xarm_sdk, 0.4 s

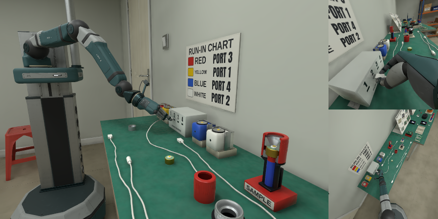R 550 601 861, -4 78 -63, 100 3 -3, 4, tips 14 32 124, 16 58 125, 7 45 63. Base. Camera 1271 364 1060, -94 28 -21, 29 96 -1
arm.set_servo_cartesian([549.5, 600.9, 861.4, -177.2, -50.9, 89.3])
arm.set_gripper_position(38)
arm.move_thumb(14.2, 31.8, 123.8)
arm.move_index(15.9, 57.5, 125.1)
arm.move_middle(6.9, 44.7, 62.5)
base.move(0.0, 0.0, 0.0)

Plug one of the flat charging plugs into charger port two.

arm.set_servo_cartesian([550.1, 594.1, 860.9, -177.3, -50.9, 89.1])
arm.set_gripper_position(0)
arm.move_thumb(20.3, 66.2, 107.6)
arm.move_index(22.9, 24.6, 107.1)
arm.move_middle(6.8, 45.5, 61.9)
base.move(0.0, 0.0, 0.1)
